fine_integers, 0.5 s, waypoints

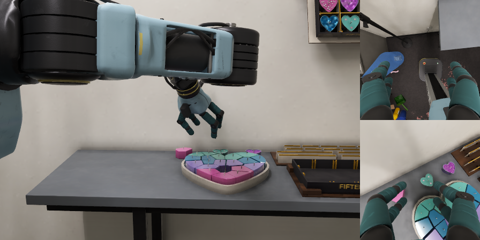R 664 -328 947, 53 -22 -82, -38 -93 1, 51, tips 19 -33 131, 19 33 131, -19 35 131, -19 -35 131. L 323 200 1214, 20 0 -98, 0 -100 0, 112, tips 19 66 131, 19 -66 131, -19 -66 131, -19 66 131. Base. Camera -357 -456 1197, 96 18 -22, 19 -98 -1
66416,-32838,94713,28347,-5497,8833,5057,1861,-3344,13123,1857,3333,13090,-1857,3521,13102,-1857,-3545,13140,32296,19994,121409,-31236,65,-3127,11170,1857,6611,13104,1857,-6609,13103,-1857,-6608,13104,-1857,6615,13101,0,0,0

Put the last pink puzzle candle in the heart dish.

70041,-26058,91656,29827,-2489,7928,5086,1860,-3361,13124,1857,3360,13094,-1857,3607,13105,-1857,-3500,13157,32262,19989,121407,-31232,59,-3056,11170,1857,6611,13104,1857,-6609,13103,-1857,-6608,13104,-1857,6615,13101,-14,4,1
